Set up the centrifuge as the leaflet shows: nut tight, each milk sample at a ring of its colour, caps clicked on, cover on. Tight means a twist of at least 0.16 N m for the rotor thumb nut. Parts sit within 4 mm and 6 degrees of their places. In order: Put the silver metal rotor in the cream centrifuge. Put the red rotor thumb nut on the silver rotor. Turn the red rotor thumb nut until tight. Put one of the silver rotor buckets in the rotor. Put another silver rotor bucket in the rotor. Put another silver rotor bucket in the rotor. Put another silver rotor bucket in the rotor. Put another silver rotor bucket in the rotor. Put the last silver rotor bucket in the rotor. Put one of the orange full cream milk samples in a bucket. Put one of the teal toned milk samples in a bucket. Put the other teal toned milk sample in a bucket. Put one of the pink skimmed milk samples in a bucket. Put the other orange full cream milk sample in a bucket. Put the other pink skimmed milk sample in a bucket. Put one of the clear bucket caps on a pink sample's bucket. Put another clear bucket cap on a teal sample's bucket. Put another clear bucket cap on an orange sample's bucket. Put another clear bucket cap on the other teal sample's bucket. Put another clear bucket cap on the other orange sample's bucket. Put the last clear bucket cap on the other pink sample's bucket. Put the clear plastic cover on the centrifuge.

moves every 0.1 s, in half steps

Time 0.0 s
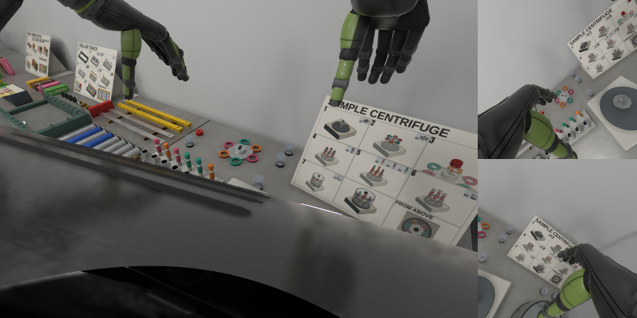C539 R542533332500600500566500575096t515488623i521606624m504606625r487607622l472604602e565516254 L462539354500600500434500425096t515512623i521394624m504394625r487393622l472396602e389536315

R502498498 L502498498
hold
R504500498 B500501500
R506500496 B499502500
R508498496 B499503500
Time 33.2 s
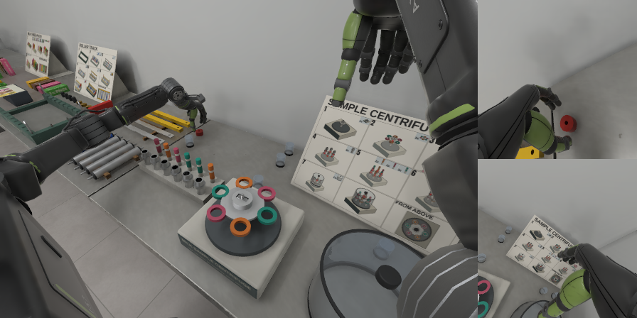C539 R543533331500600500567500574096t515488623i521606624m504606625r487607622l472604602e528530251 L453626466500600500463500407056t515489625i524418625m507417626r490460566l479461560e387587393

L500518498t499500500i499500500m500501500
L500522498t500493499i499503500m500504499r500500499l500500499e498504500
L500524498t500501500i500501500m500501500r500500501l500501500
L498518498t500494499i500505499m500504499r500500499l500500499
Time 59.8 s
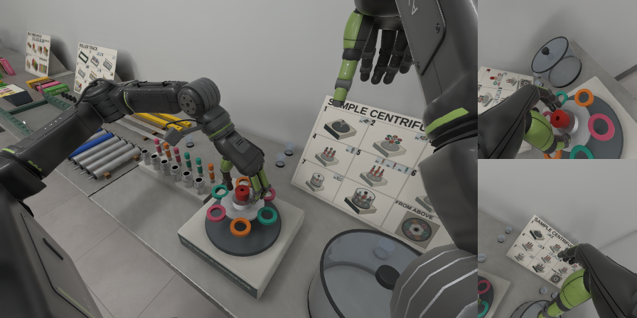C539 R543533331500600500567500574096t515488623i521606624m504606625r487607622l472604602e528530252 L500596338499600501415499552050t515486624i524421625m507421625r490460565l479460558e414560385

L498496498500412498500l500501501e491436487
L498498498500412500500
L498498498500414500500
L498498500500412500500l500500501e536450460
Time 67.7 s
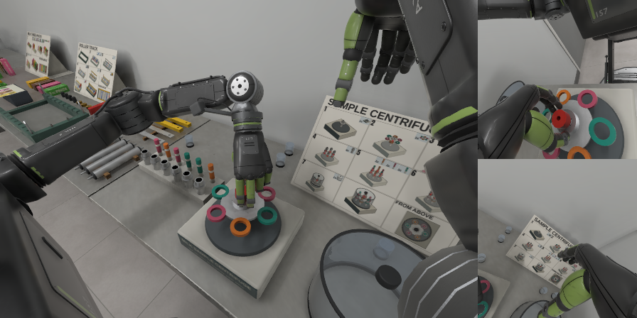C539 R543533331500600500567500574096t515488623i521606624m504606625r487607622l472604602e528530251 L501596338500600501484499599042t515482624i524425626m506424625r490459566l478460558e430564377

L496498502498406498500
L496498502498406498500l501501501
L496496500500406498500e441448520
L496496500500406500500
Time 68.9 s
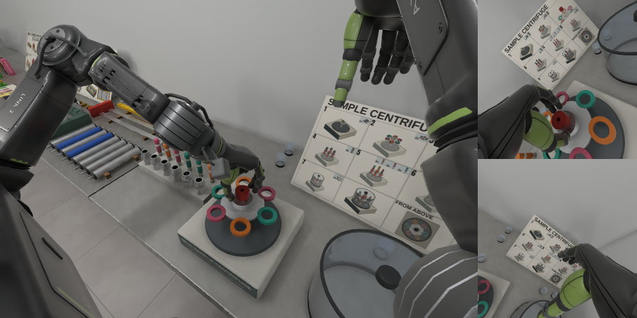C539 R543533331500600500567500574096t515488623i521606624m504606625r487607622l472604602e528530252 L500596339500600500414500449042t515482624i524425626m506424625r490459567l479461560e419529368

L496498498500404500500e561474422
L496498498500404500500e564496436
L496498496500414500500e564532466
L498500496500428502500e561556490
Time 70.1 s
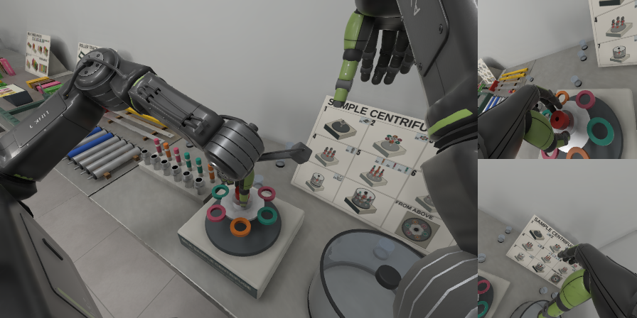C539 R543534331500600500567500574096t515488623i521606624m504606625r487607622l472604602e528530252 L500596338500600500506500400042t515482624i524425626m506425625r490459567l479461560e439537355

hold
Lt500496500i500506500m500505500
Lt499496500i500506500m500505500
Lt499496500i500506500m500505500
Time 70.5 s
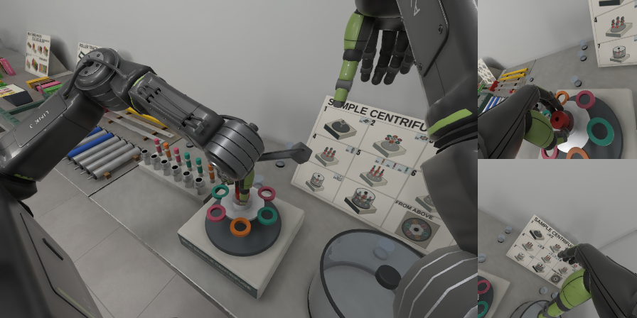C539 R543534331500600500567500574096t515488623i521606624m504606625r487607622l472604602e528530252 L500596338500600500506500400031t516477624i524432626m506430625r490459567l479461560e439537355

Lt500496500i500501500m500505500
Lt500497499i500503499m500501499
Lt501485496i499509497m500506497r500500498l500499498
Lt502476493i498514496m500510496r500500497l500500497
Li498513496
Lm500511496r500500497l501500497
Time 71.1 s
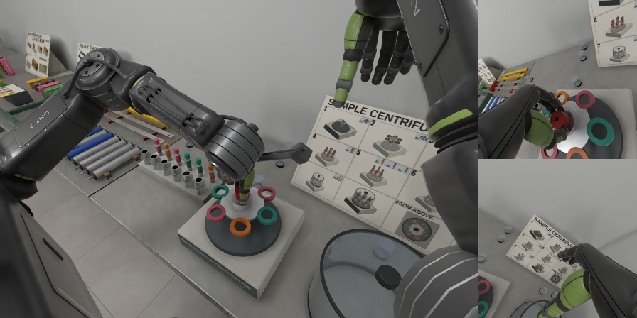C539 R543534331500600500567500574096t515488623i521606624m504606625r487607622l472604602e528530252 L500596338500600500506500400025t515474624i524435625m506433625r490460564l479461557e439537355

L496498500t502478493r500500497
L496498500500508500500r500500497l501499498
L498498500500518500500r500500497l500500498
L496498500500530500500
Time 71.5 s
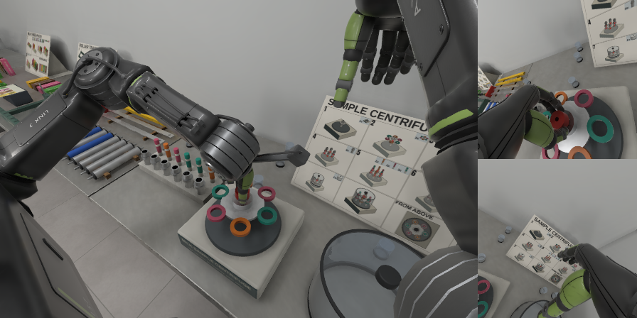C539 R543534331500600500567500574096t515488623i521606624m504606625r487607622l472604602e528530252 L500596338500600500497500400024t516474624i524435625m506434625r490460560l479460554e438537356

L496498500500540500500r500500497l500500498
L496498500500552500500t501477493i498513496l500499498
L498498500500564500500t501474491i498515495m499512495r500499498
L498498502500572498500t501472490m499513495l500499499
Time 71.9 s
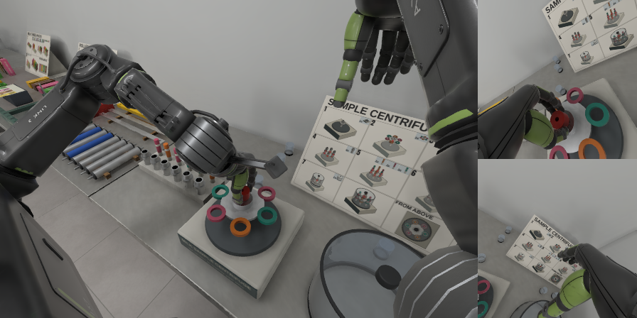C539 R543534331500600500567500574096t515488623i521606624m504606625r487607622l472604602e528530252 L500596338500600500463500407024t516474624i524435625m506434625r490459558l479460552e432537363

L496498502500572498500i497515495r499499499l500499499
L496498502500572500500t502469488i497516494m500514494r499499499
L498498502500572500500l500499499e453520547
L498498502500572500500r500499499
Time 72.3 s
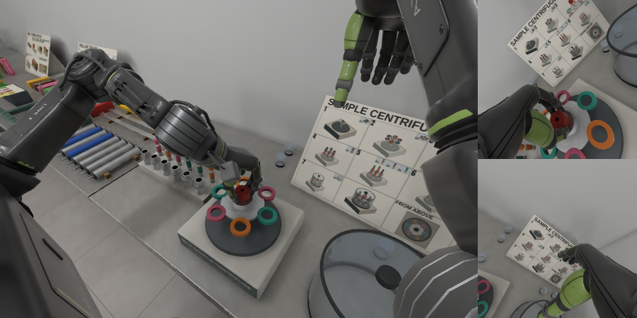C539 R543534331500600500567500574096t515488623i521606624m504606625r487607622l472604602e528530252 L500596338500600500420500440024t516474624i525436625m506434625r490458557l478459551e422541374

L498498502500572500500i497516495r500499499
L498498502498572500500
L498498504498572500500
L500498504498572498500e476540528
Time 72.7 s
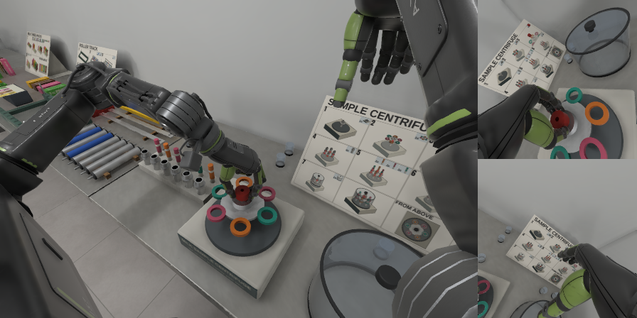C539 R543534331500600500567500574096t515488623i521606624m504606625r487607622l472604602e528530252 L500596338499600500400499496024t517473624i525435625m506434625r490458556l478458551e415549382

L500498502498572498500
L500498502500572500500
L500498502500572500500
L500498502500572500500
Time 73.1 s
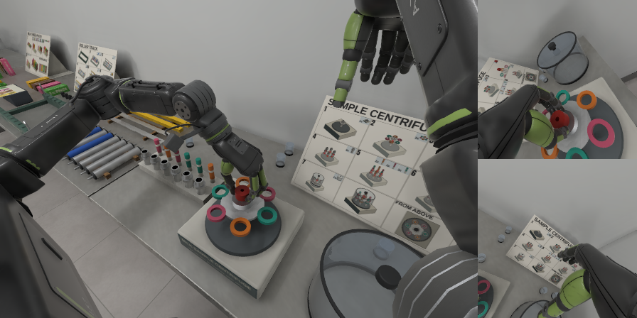C539 R543534331500600500567500574096t515488623i521606624m504606625r487607622l472604602e528530252 L500596338500600501409500541024t517473624i525435626m506434625r490458556l478458551e413558385

L500498502498572500500
L500498502498572500500t499469488
L500498502498572500500
L500498500500572500500e552516473
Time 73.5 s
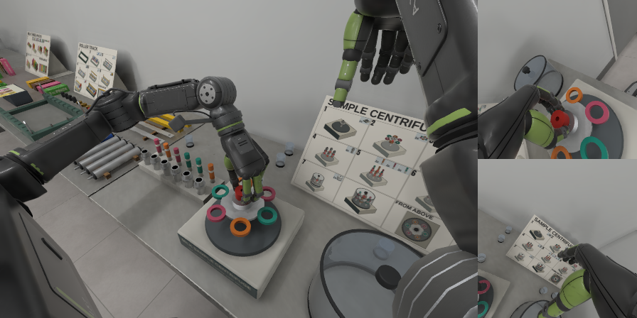C539 R543534331500600500567500574096t515488623i521606624m504606625r487607622l472604602e528530252 L500596338500600500448500585023t518473624i525435626m506434625r490458556l478458551e421567383

L500498500500574500500
L500498500500574502500
L500498500500572502500
L500498500500564500500
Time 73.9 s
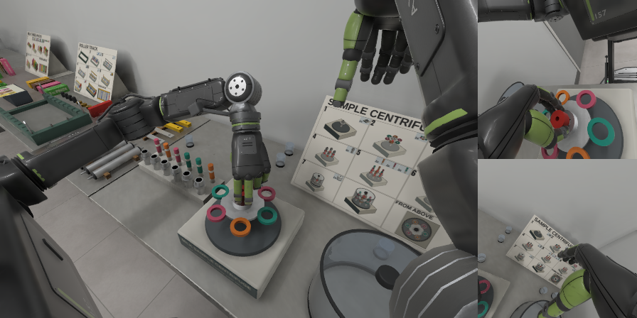C539 R543533331500600500567500574096t515488623i521606624m504606625r487607622l472604602e528531252 L500596338500600500499500600023t518473624i525435626m506434625r490458556l478458551e432569376

L498498500500556500500t498470488i497518494e545488459
L500498500500544502500
L500498498500532502500
L500498498500518500500e515488483
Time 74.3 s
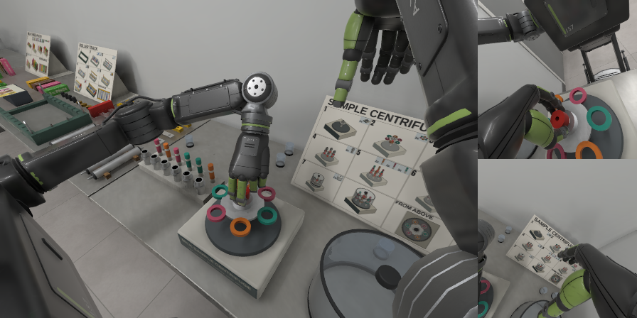C539 R543534331500600500567500574096t515488623i521606624m504606625r487607622l472604602e528530252 L500596338500600499527501596023t517473624i525435626m506434625r490458556l478458551e440567369

hold
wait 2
Lt498473491i496515495m500513495
Lt499487497i498507498m500506498
Lt500501500i500499500m500499500
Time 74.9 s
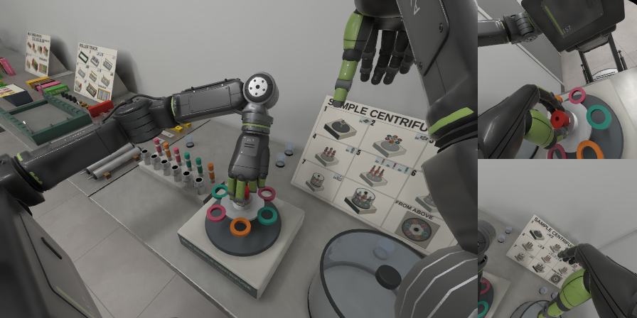C539 R543534331500600500567500574096t515488623i521606624m504606625r487607622l472604602e528530251 L500596338500600500529500596025t517474624i525435626m506433625r490458556l478458551e440566368

L502496500t500502500i501498500m500497500e504490494
Lt500504500i501496500m500496500
Lt499509500i500490500m500491500r500502502l500501501
Lt499507500i498491499m500491500r500502506l501502505
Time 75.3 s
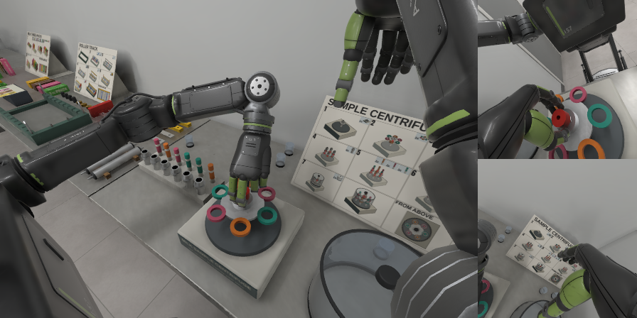C539 R543534331500600500567500574096t515488623i521606624m504606625r487607622l472604602e528531252 L501596338500600500529500596038t516480624i526427626m506426625r490459557l478459551e440565368

L496498498t499504500m500496500r500500505l500501504
Lt499501500i498499499m500501500r500500503l500501503
L494498498500492500500t499500500i499502500r500500502l501502503
L496498498500478500500r500500502l501502503e483492517
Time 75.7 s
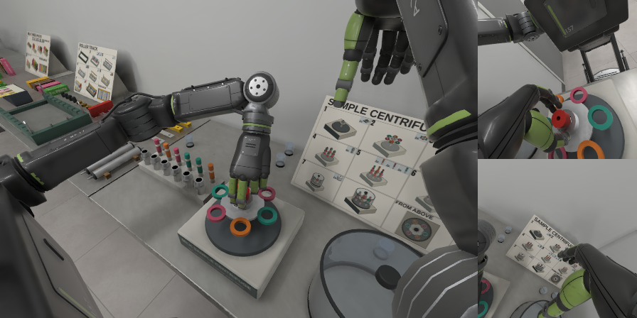C539 R543534331500600500567500574096t515488623i521606624m504606625r487607622l472604602e528531252 L501596338500600500527500596043t516482624i524424625m506425625r490459562l478461556e440565368

L496498500500460500500r500500502
L496498500500446500500r500500502l500500502
L496498500500430500500r500500502
L498498502500416500500r500500502
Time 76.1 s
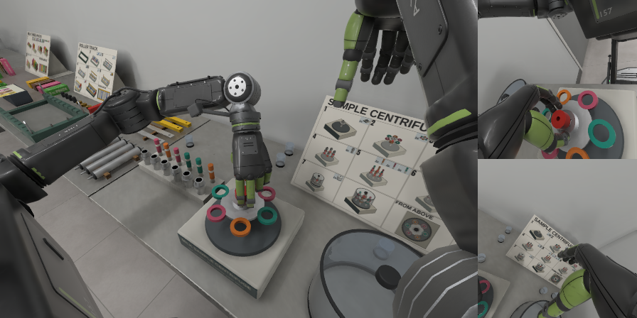C539 R543534331500600500567500574096t515488623i521606624m504606625r487607622l472604602e528530252 L501596338499600500480499598042t515482624i524425625m506425625r490459565l479462559e431564376

L496496502500408498500l500499501
L496496500500406498500r500501501
L496496500500406498500e437456524
L496498500500406498500
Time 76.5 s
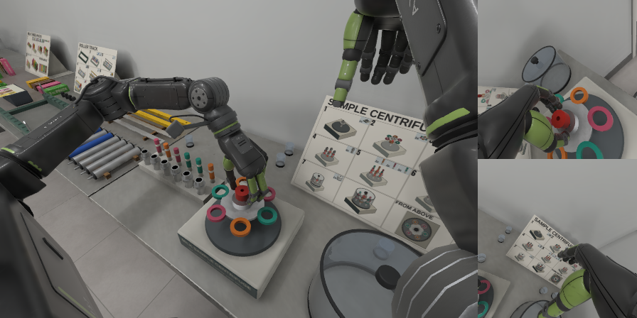C539 R543534331500600500567500574096t515488623i521606624m504606625r487607622l472604602e528530252 L501596338500600501428499569042t515482624i524425625m506425625r490460566l479461560e416559384

L496496500498408500500
L498498498498412500500e479426483
L498498498500412500500
L498496498500412498500
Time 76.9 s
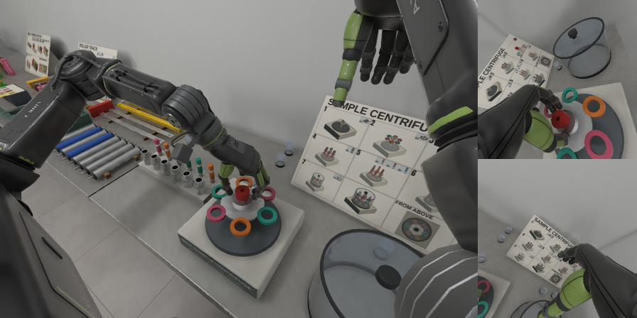C539 R543534331500600500567500574096t515488623i521606624m504606625r487607622l472604602e528530251 L500596338499600500400499502042t515482624i524425625m506425625r490460566l479461560e411543381

L498496500500410498500
L498498498500406500500e538440441
L498498498500404500500
L498498498500404500500e556458428
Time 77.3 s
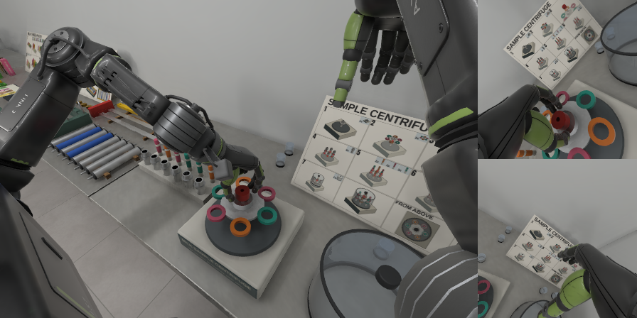C539 R543534331500600500567500574096t515488623i521606624m504606625r487607622l472604602e528530252 L500596338500600500416500446042t515482624i524425625m506425625r490460566l479461560e418531370

L498498498500404500500
L496498498500404500500
L496498498500412500500e563524458
L496498498500424502500e561554484
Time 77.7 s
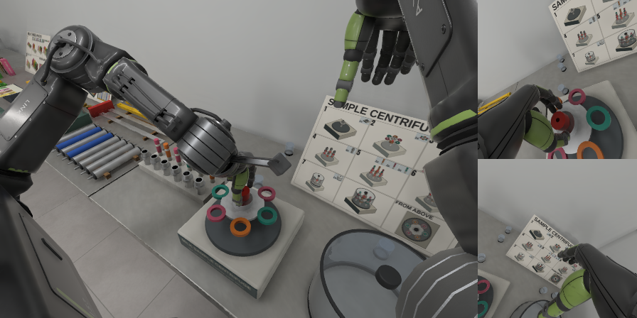C539 R543534331500600500567500574096t515488623i521606624m504606625r487607622l472604602e528530252 L500596338501600501476501403042t515482624i524425625m506425625r490460566l479461560e431529357

L496500498498438502500e552560495
L496500498498454500500e538542494
L496500498500472500500
L496498498500488500500
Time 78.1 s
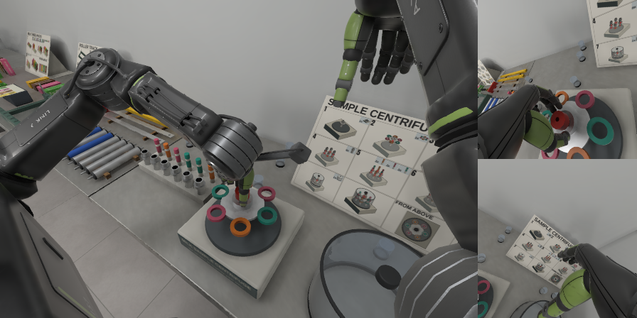C539 R543534331500600500567500574096t515488623i521606624m504606625r487607622l472604602e528530252 L500596338501600500505500400042t515482624i524425625m506425625r490460566l479461560e439538356

hold
hold
hold
Lt500495500i500504500m500505500
hold
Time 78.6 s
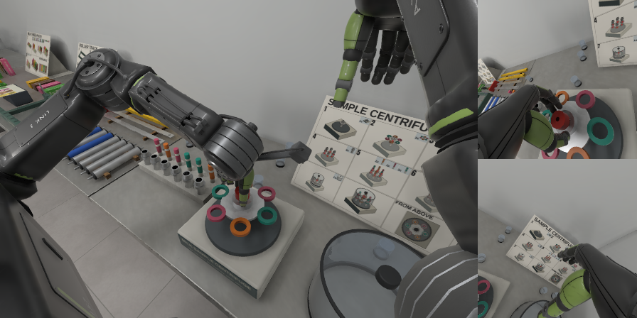C539 R543534331500600500567500574096t515488623i521606624m504606625r487607622l472604602e528530252 L500596338500600500505500400042t515482624i524425625m506425625r490460566l479461560e439538355

Li500504500m500505500
Lt500496500i500504500m500505500
Lt500496500i500504500m500505500
Lt500496500i500504500m500505500
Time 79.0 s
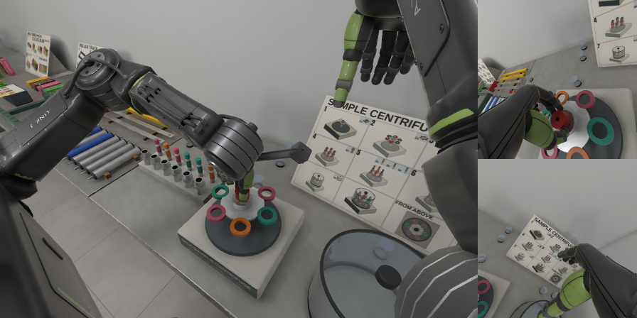C539 R543534331500600500567500574096t515488623i521606624m504606625r487607622l472604602e528530252 L500596338500600500505500400030t515476624i524431625m506432625r490460566l479461560e439538355

Lt500501500i500504500m500499500
Lt500496499i500501500m500502499
Lt501483496i499507498m500508497r500499498l500500498
Lt502475493i499510497m499512496r500500497
Lt502477493r500500497l501500497
L498500500t502477493i498511497m500512496r500500497
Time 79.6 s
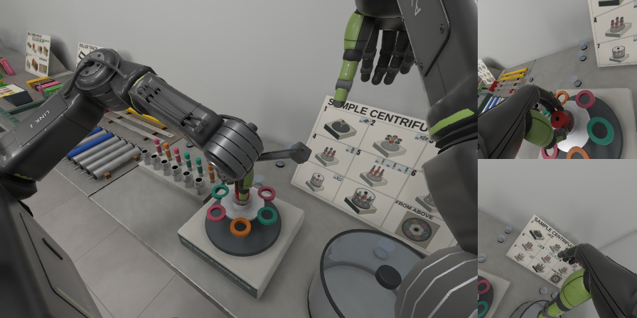C539 R543534331500600500567500574096t515488623i521606624m504606625r487607622l472604602e528530252 L500596338500600500505500400025t515473624i524433625m506434625r490460563l479461557e439538355

L498500500500504500500i498511497r500500497l501499498
L496500500500514500500t503476492i498512496r500500497l500500498
L498500500500526500500t503473491i498514496m499514495r500500497l500500498
L498500500500538500500t503470489i498515495m499515494l500500498
